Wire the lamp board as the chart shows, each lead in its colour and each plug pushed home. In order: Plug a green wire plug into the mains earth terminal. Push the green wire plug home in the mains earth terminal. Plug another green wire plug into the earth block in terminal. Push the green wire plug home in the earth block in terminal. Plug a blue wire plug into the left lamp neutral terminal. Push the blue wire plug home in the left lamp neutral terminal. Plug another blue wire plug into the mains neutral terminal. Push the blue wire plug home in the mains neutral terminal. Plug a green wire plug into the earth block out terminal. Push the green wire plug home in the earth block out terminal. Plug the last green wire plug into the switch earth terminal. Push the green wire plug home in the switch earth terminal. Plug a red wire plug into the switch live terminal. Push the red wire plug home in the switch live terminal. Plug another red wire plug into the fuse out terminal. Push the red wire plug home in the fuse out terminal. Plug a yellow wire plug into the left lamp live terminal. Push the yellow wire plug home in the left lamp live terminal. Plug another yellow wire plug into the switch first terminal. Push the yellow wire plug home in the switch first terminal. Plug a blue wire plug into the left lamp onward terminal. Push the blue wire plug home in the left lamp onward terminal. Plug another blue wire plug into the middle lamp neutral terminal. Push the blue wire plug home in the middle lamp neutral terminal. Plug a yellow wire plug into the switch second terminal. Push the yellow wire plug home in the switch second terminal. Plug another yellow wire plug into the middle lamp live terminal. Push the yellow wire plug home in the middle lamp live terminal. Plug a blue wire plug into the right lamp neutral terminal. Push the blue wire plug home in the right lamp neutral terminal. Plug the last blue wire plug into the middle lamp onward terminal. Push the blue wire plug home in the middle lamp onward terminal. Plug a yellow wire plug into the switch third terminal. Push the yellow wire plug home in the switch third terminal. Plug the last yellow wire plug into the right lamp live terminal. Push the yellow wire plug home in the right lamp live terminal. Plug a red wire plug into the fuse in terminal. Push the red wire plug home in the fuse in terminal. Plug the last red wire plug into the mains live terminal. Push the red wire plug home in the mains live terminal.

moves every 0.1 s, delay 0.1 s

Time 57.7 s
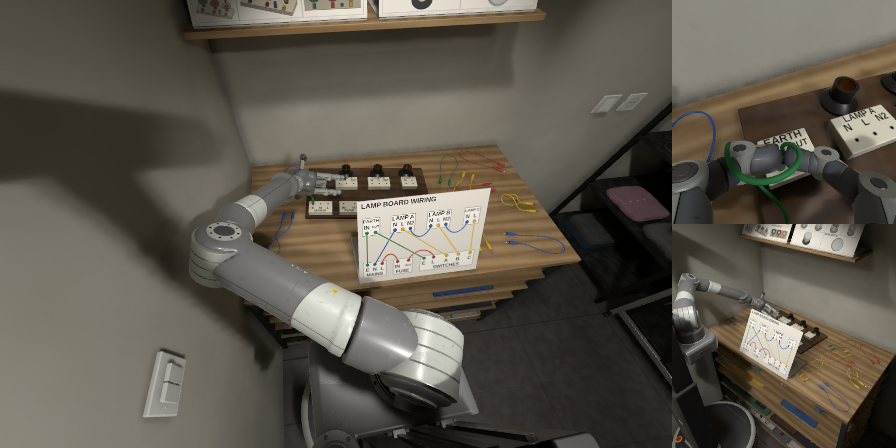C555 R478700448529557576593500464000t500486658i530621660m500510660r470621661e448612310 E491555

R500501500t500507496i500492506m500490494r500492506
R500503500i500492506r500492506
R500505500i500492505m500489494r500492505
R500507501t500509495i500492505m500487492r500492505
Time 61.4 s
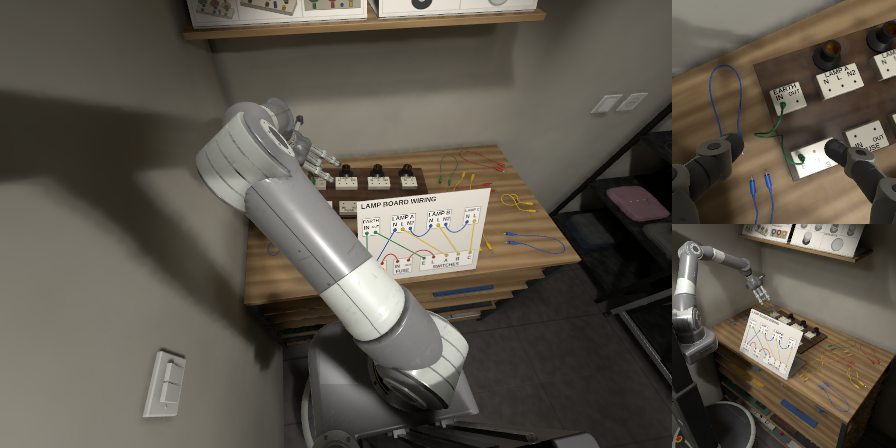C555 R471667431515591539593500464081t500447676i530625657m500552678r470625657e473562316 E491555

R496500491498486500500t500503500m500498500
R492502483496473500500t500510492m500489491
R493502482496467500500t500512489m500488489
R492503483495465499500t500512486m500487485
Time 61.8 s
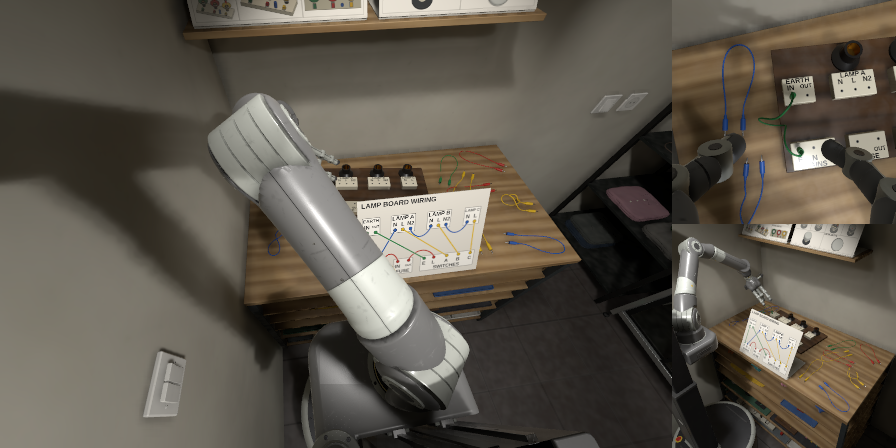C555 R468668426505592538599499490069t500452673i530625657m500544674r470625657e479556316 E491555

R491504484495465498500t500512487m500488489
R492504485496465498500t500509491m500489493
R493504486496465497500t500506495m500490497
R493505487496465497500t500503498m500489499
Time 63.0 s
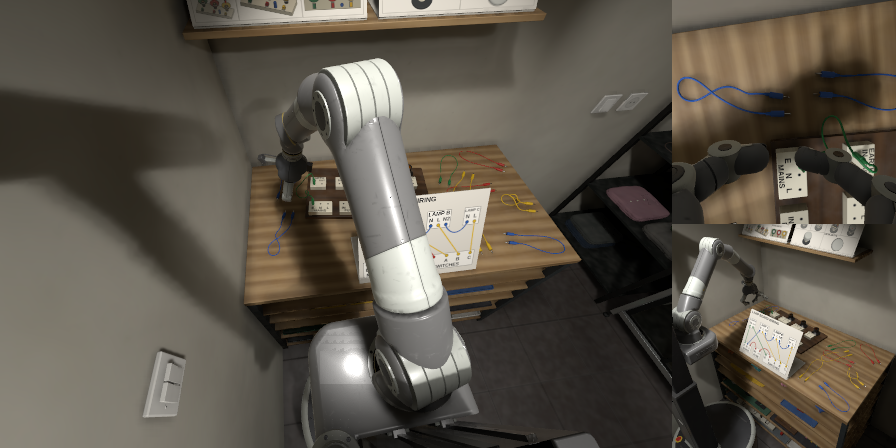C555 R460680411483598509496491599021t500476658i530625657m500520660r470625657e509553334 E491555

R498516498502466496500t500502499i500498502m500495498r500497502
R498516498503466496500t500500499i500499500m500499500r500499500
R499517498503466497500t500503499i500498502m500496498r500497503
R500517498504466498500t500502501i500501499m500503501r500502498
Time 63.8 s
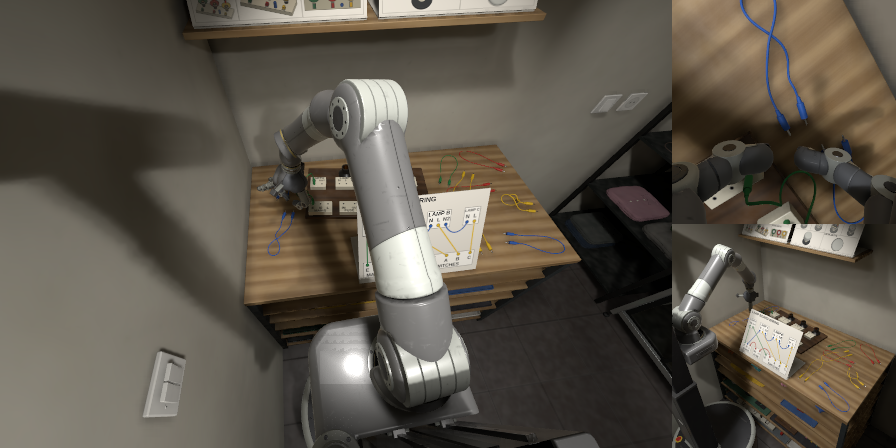C555 R458694409486599503414486548018t500478658i530622660m500519660r470621661e513563344 E491555

R501526498504477500500r500503497
R500527498502488500500
R499517498
Rr500503497
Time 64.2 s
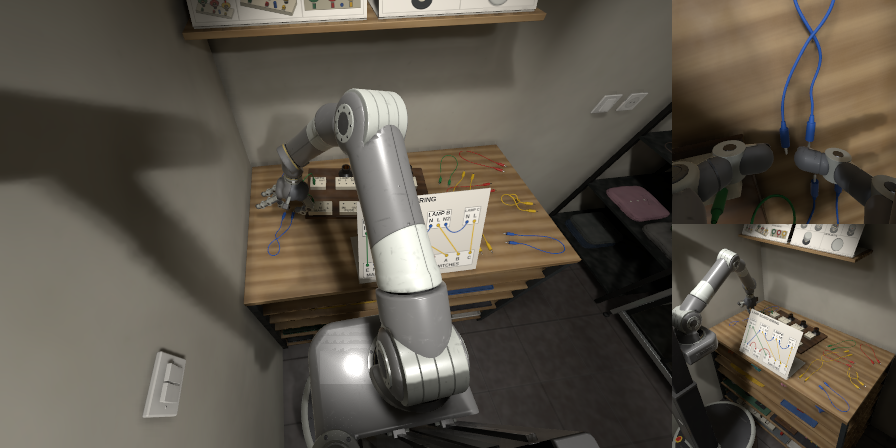C555 R458705408485599503403485520018t500478658i530622660m500520660r470622659e515570349 E491555

hold
hold
R498510502511497498500
R496518504521495497500
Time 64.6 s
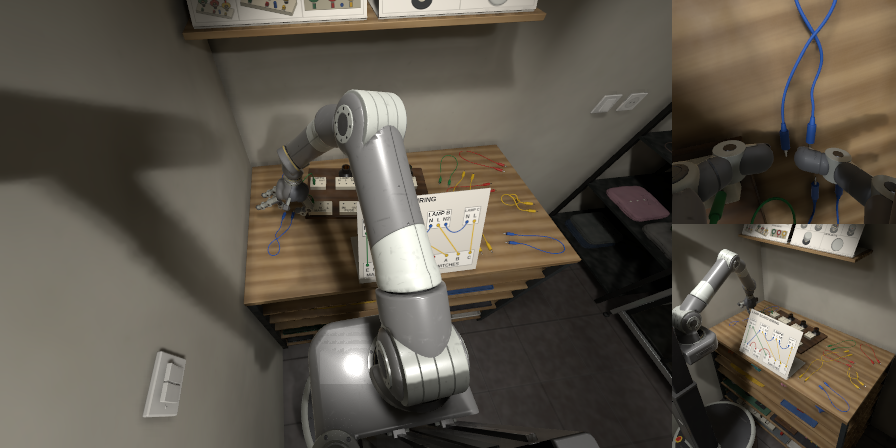C555 R458706409486599505403485519018t500478658i530622660m500520660r470622659e515570349 E491555

R494519502522495497500
R495518502519496498500
R497518502513497499500
R499518501
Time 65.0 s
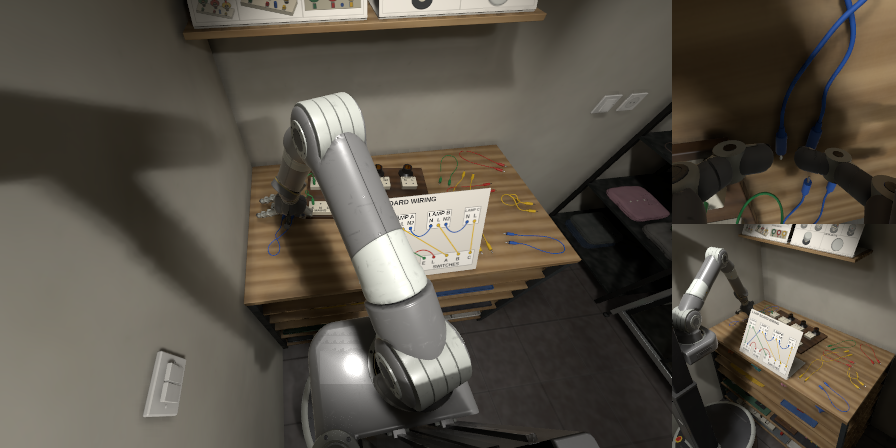C555 R456715411487593534402484507017t500479658i530622660m500520660r470622659e494569340 E491555

R501515500
Rt500497501
Rt500495502
hold
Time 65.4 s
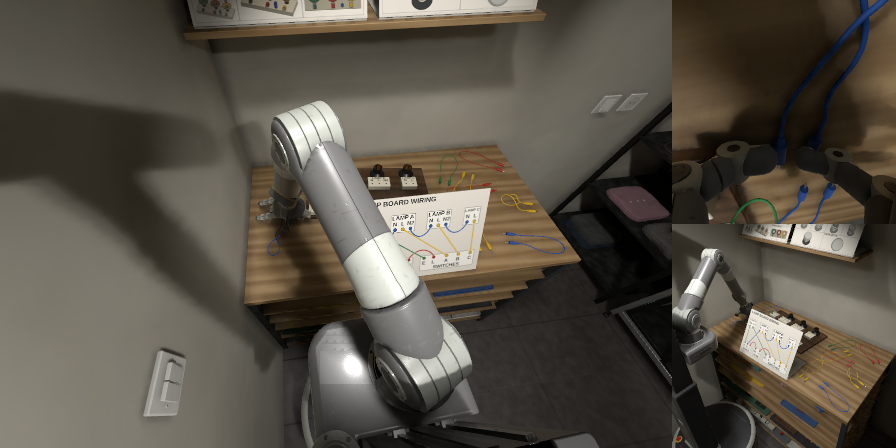C555 R455717411489593535401486506014t500482656i530622660m500520660r470622659e490571339 E491555

Rt500496503i500503497m500499500r500502498
Rt500503502m500495500
hold
Rt500504501m500495500r500503497
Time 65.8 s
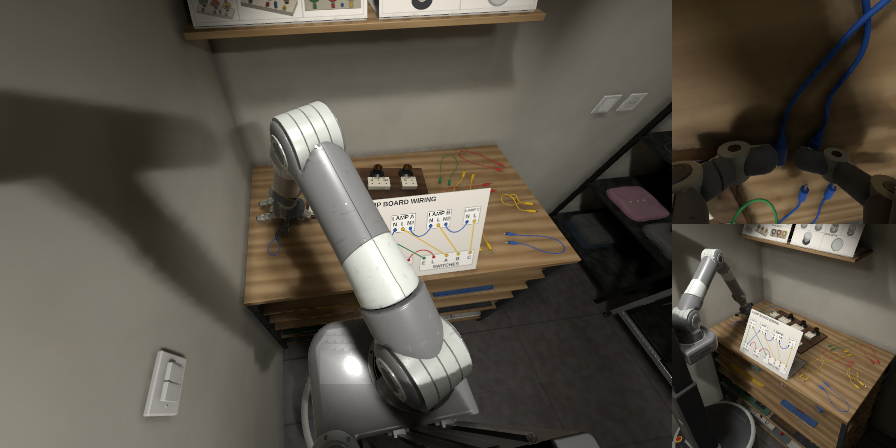C555 R455717411489593535401486506010t500484657i530621660m500517660r470621660e490571339 E491555

Rt500503501m500495500
Rt500502501m500495500
Rt500500499i500503497m500494497r500503497
Rt500504497i500499500m500487492r500499500
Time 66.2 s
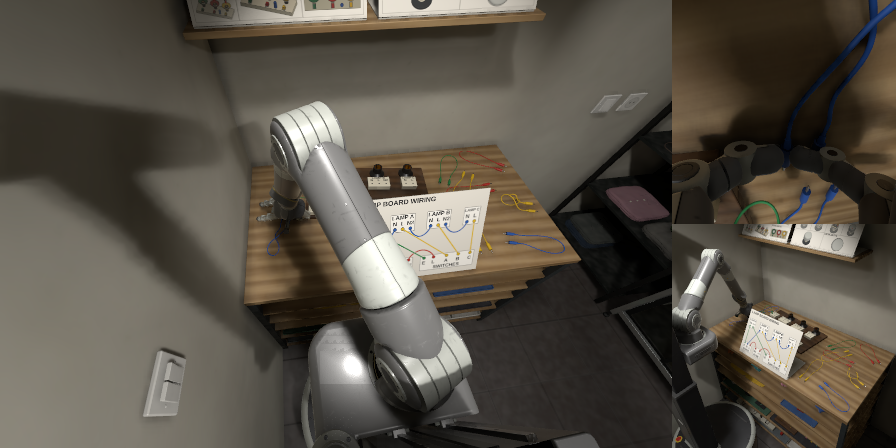C555 R455718411489593535401486506004t500488657i530621661m500515661r470621660e490571339 E491555

Rt500508494i500496503m500480486r500496503
Rt500509494i500494505m500479486r500494505
Rt500511494i500495504m500478486r500495504
Ri500496503r500496503
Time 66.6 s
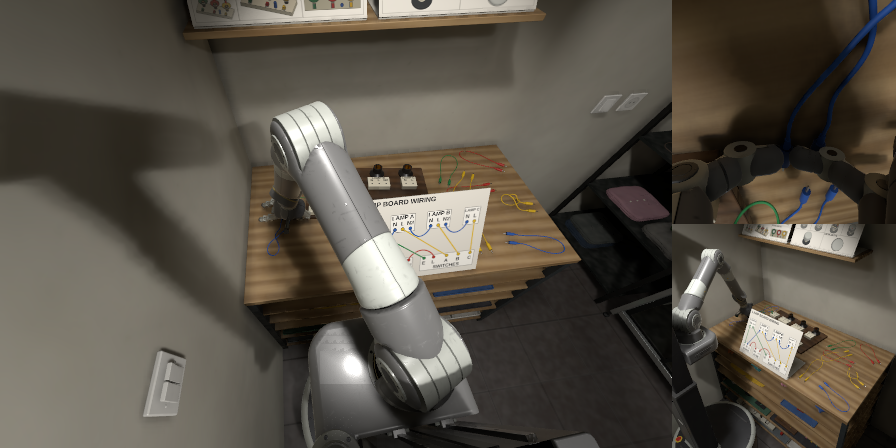C555 R455718411489593535401486507004t500487657i530613667m500515661r470613667e490571339 E491555

hold
Ri500497502r500497502
R503499500
R504491498
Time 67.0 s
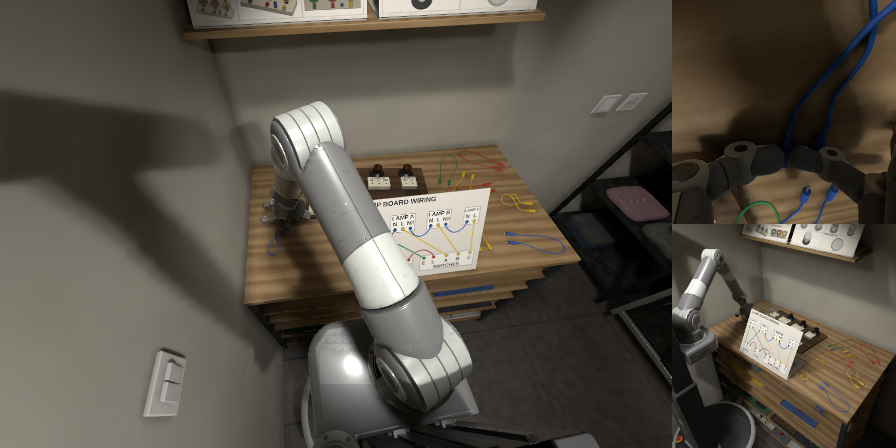C555 R455718411489593535401486507004t500488657i530609670m500515661r470609670e490571339 E491555

R505488497496500499500
R505490495488499496500t500511493i500499501r500498501
R505493496483498494500e533506521
R505498494481498494500e521514519
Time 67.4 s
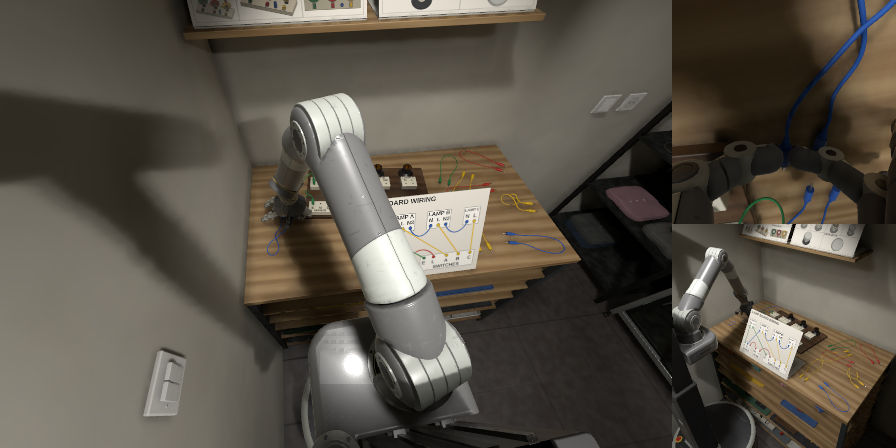C555 R458714409492597524401491507004t500487658i530608670m500514661r470607671e497569342 E491555

R504503490480499494500r500497502
R503509491485500495500
R502514496492500498500
R501512498
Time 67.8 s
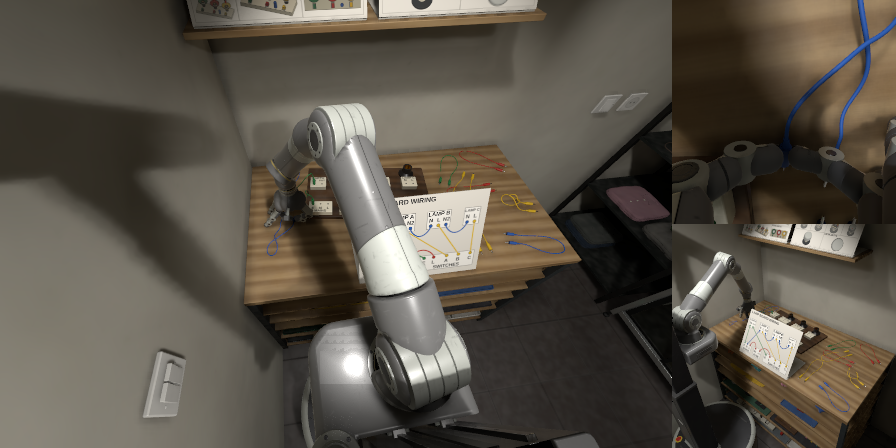C555 R459716404500600501400500506004t500487658i530606672m500514661r470604672e503576349 E491555

Rt500512492i500502499r500499500
hold
R500504499
Rr500495503
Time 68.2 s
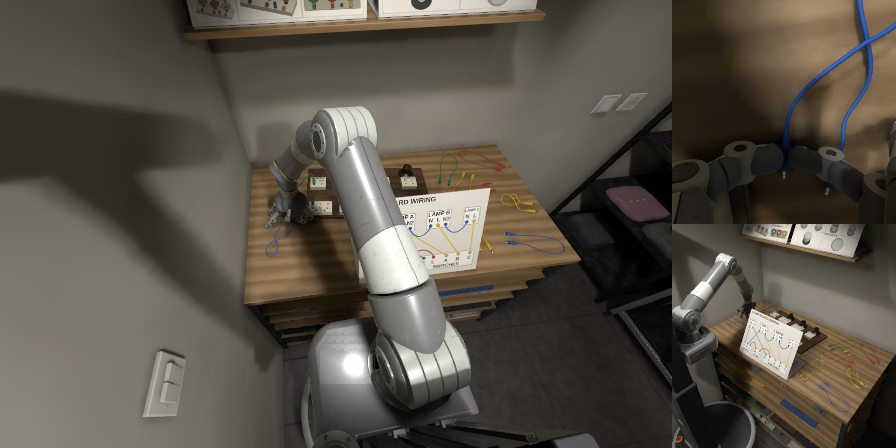C555 R459718405498600500400498506004t500487658i530608670m500514661r470606671e504578351 E491555

Ri500501500m500479487
Rt500506496i500499500m500489494r500497502
Rt500499500i500499500m500499500r500500499
Rt500498500i500501499m500502500
Rt500497500i500502499m500503500
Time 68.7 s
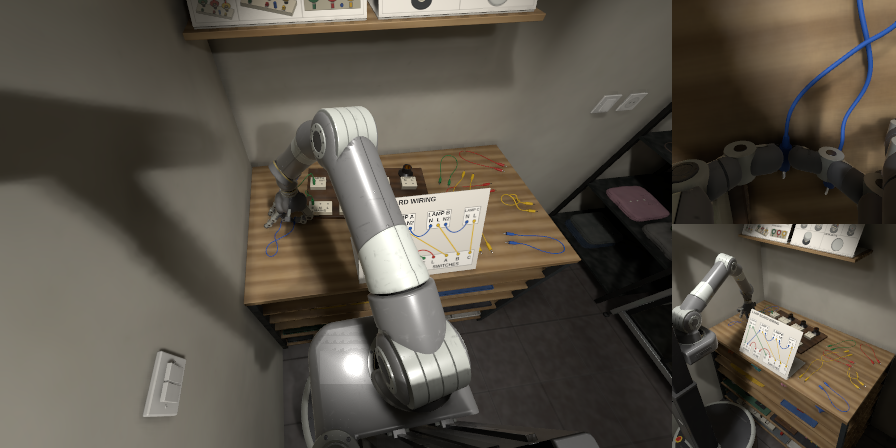C555 R459718405498600500400498507004t500486658i530606671m500514661r470605671e504578351 E491555

Rt500496500m500505500r500499501
Rt500493500i500510493m500506500r500502499
Ri500506496m500504499r500512492
Ri500514489m500502499r500516489
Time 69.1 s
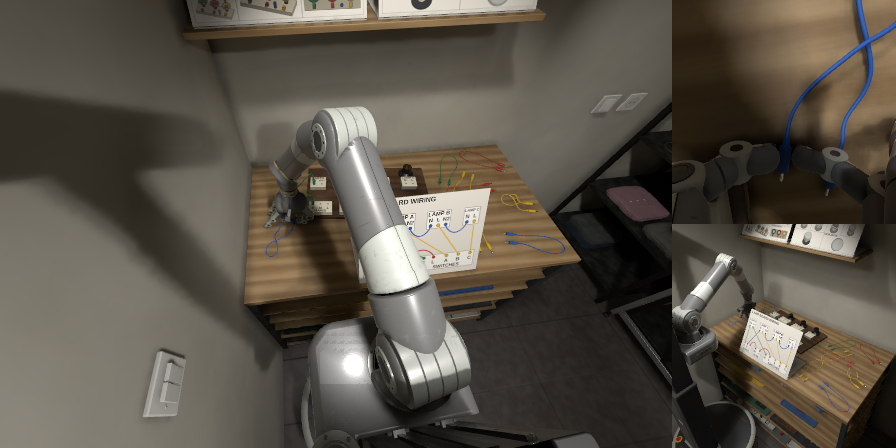C555 R460718405498600500400498507012t500483658i530610669m500518661r470607670e504578351 E491555

Rr500517487
Ri500506495r500510492
Rt500499500i500504496r500503497
hold
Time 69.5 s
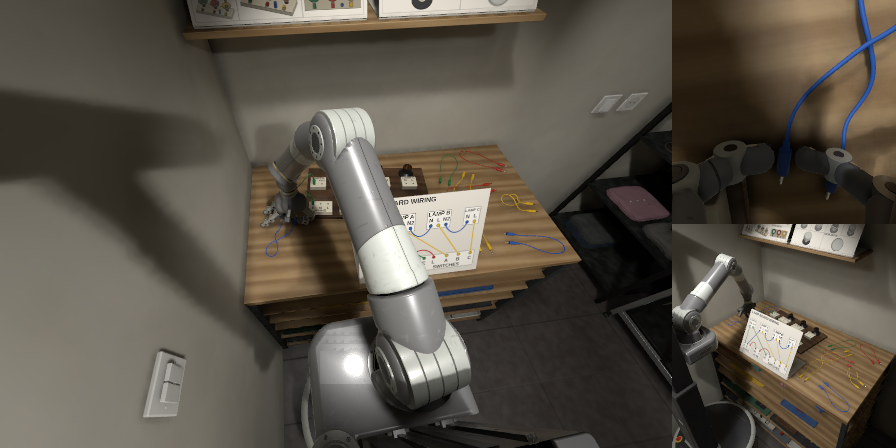C555 R460718404500600500400500507018t500479658i530621660m500520660r470625657e503579350 E491555

R500495500i500504496
R500488500
R500481500
R500479499
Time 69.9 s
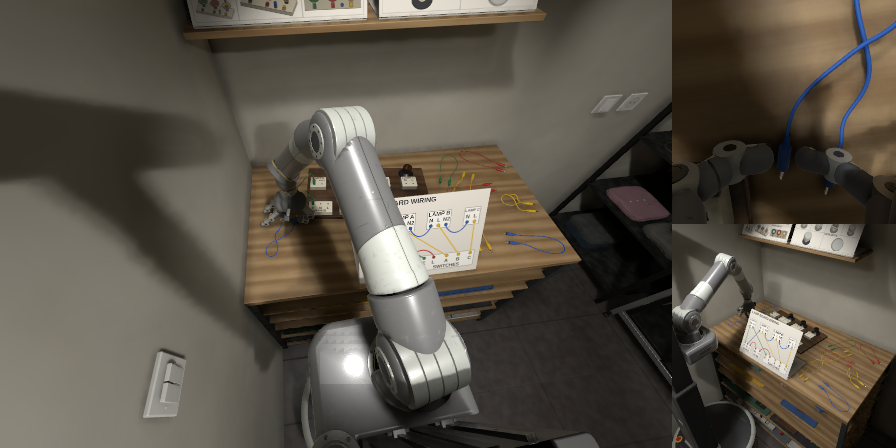C555 R460716404500600500400500506018t500478658i530621661m500520660r470624657e503577350 E491555

R500484499
R500493500
hold
hold
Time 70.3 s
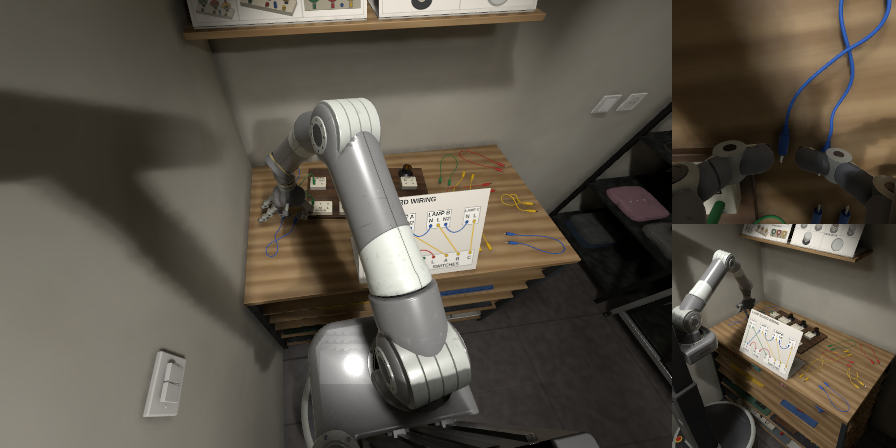C555 R459709404500600500400500506018t500478658i530621660m500520660r470624657e504573348 E491555

R500502500500501500500
R500510501500504500500
R500519502500507500500
R499522501
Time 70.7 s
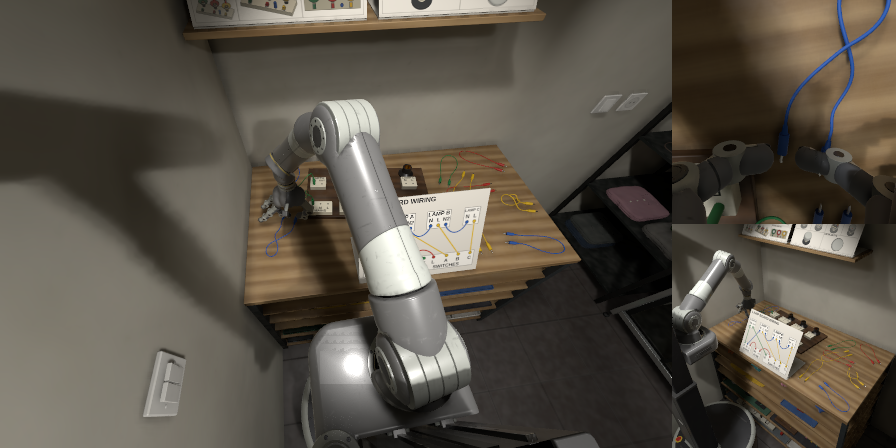C555 R459711405500600500400500509018t500478658i530621660m500520660r470624657e504574349 E491555

R498519500
R499510499
R500503500
hold
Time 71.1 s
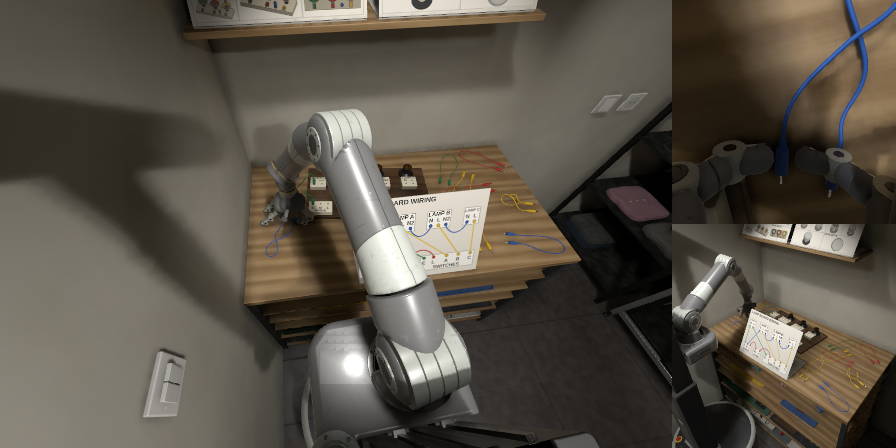C555 R459719405500600500401500513018t500478658i530621660m500520660r470624657e502579350 E491555

hold
Rt500505500i500504496m500495500
hold
Rm500495500
Rt500504500i500504496m500495500
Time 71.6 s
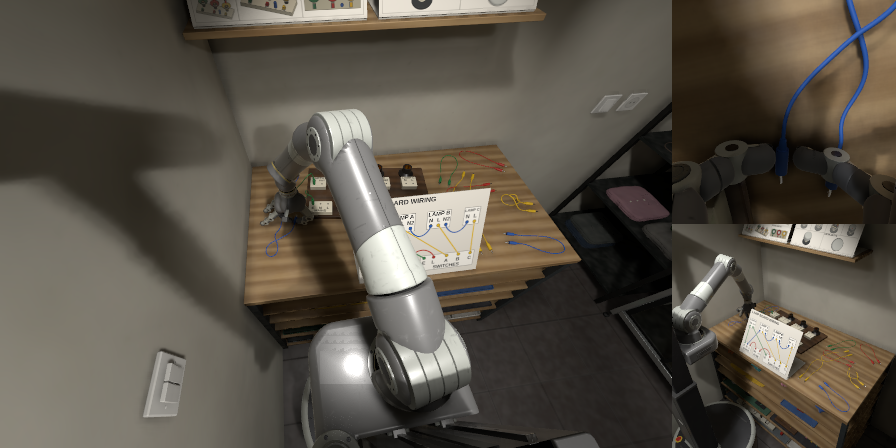C555 R459719405500600500401500513013t500481658i530621661m500517660r470624657e502579350 E491555

Rm500495500
Rt500503500m500495500
Rt500500499m500497498
Rt500501498i500503498m500496497r500496503
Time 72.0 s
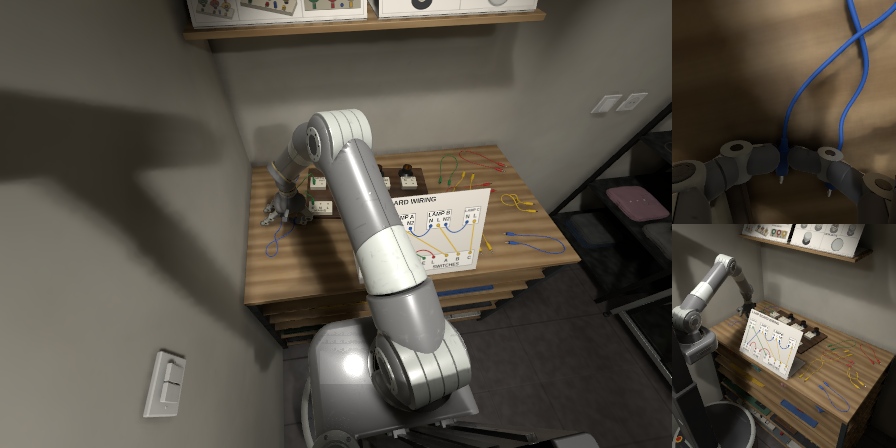C555 R459719405500600500401500513005t500484658i530620661m500513661r470624657e502579350 E491555

Rt500503498i500502499m500494497r500494505
Ri500501499m500495498
Ri500499501r500496503
Rt500504499i500498501m500495498r500496503
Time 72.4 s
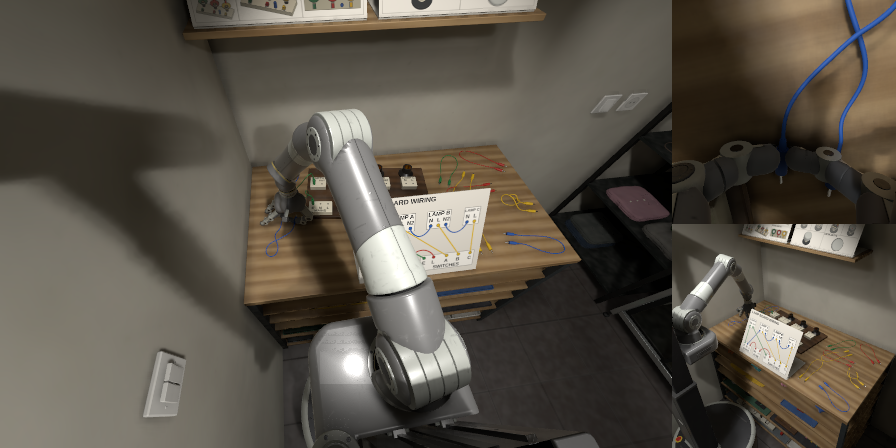C555 R459719405500600500401500513004t500484657i530620662m500511660r470619662e502579350 E491555

Rt500504498i500499501m500494497r500495504
Ri500504496r500506495
Ri500508493r500509493
Ri500504496r500511491
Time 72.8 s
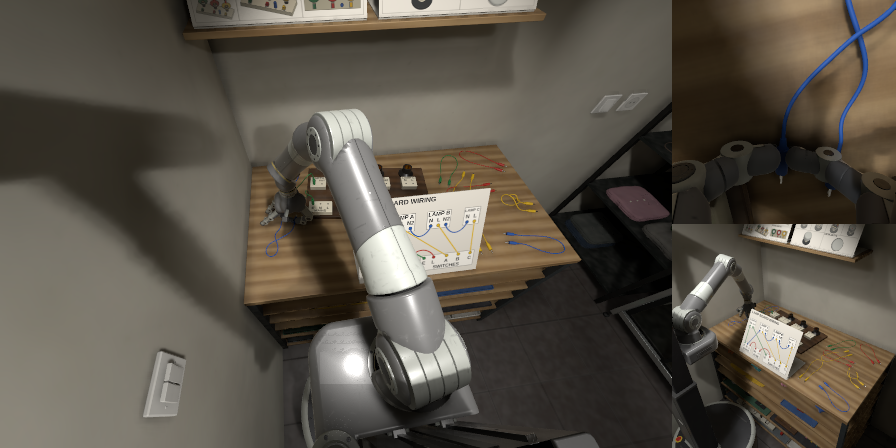C555 R459719405500600500401500513004t500484657i530621661m500512660r470619662e502579350 E491555

Ri500504496
Ri500503497r500502498
hold
hold
hold
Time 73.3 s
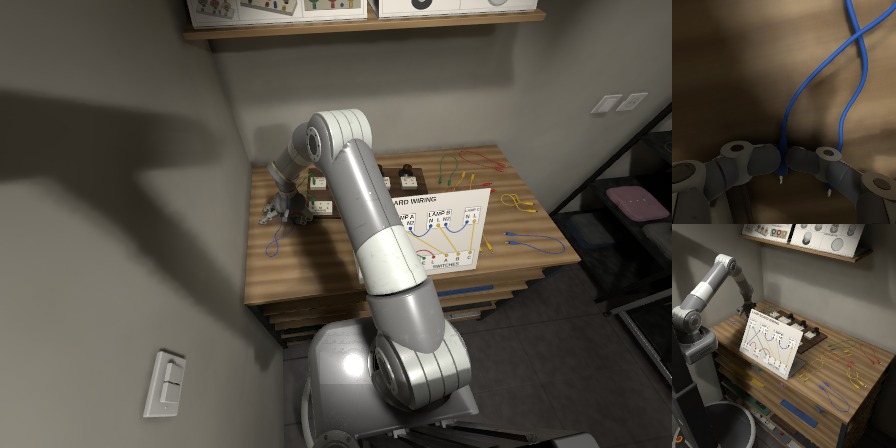C555 R459719405500600500401500513004t500484657i530626656m500512660r470627655e502579350 E491555

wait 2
R500489500r500499501
R500478500500501500500
R502470501498506500500
R503467502495511501500
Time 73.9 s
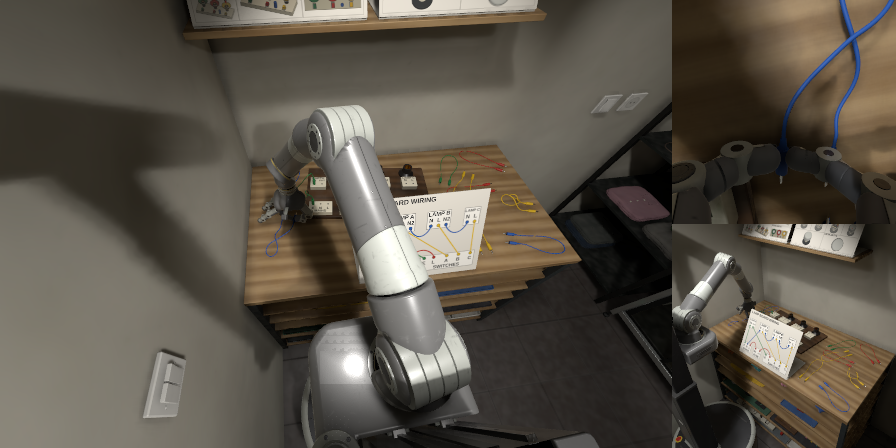C555 R459714405500600500401500514004t500484657i530626655m500512660r470627655e503576349 E491555

R505460505492516502500
R507454505490521503500
R508454504489524505500
R508457503488526506500
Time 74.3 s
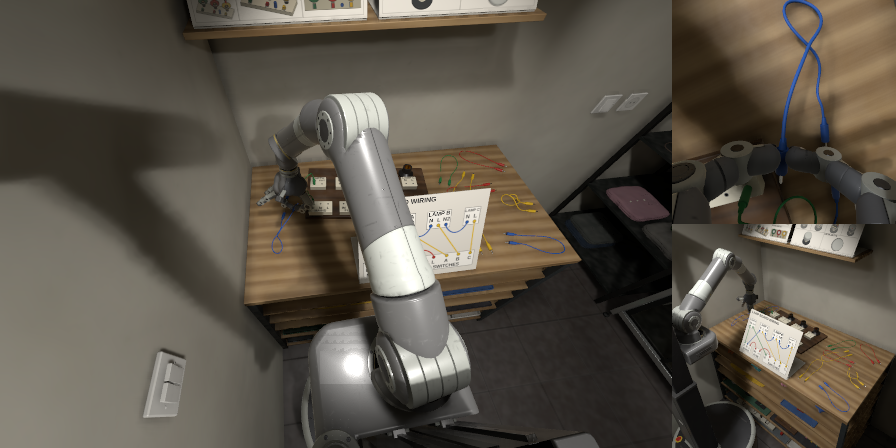C555 R461694406494599489409499541004t500484657i530626655m500512660r470626655e511567347 E491555

R510459504489526507500
R512461505490525508500
R515462506490526509500
R518467507491526510500
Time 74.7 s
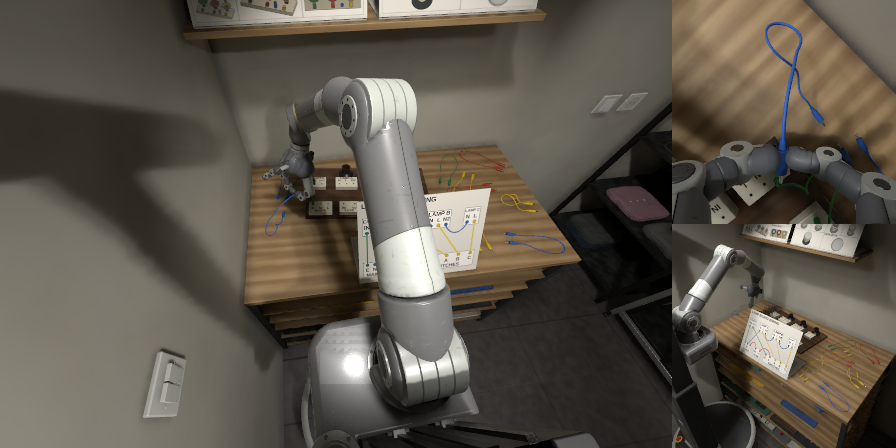C555 R465679408480596480428499569004t500484658i530626655m500512660r470626655e518562345 E491555

R524479511492525511500
R530490515494525511500
R531501519495525512500
R529508521496525513500
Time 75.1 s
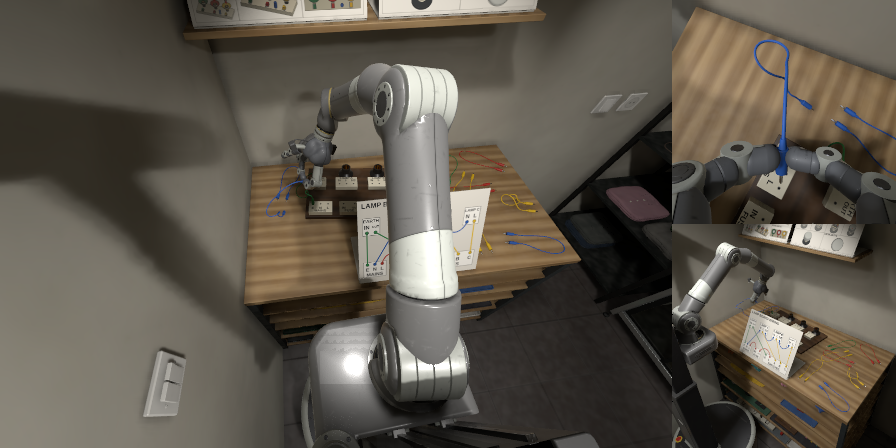C555 R475668412458589482460500592004t500484658i530626655m500512660r470626655e531558343 E491555

R527514524497526512500
R526516526499526512500
R524517527501525513500
R524518528502526513500
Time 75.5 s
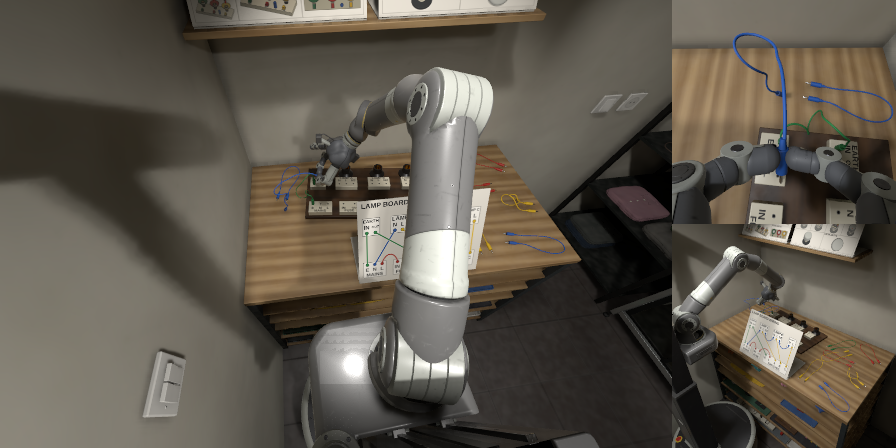C555 R486673423438579498498500600004t500484658i530626655m500512660r470626656e545561345 E491555

R523520530503526512500
R521522533504526512500
R516524537505525511500
R511526538506523510500
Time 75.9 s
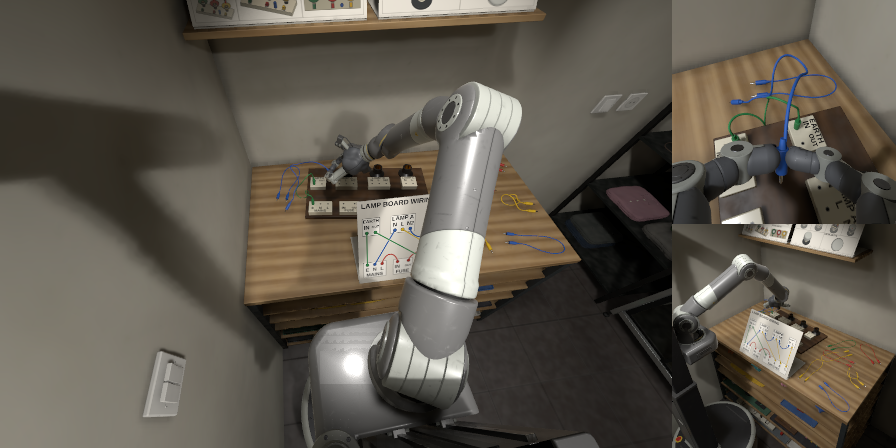C555 R496681438429566527536501593004t500484658i530626655m500512660r470626656e560569348 E491555

R506530531505517507500
R502534520503511503500
R500531511
R499525503502502500500
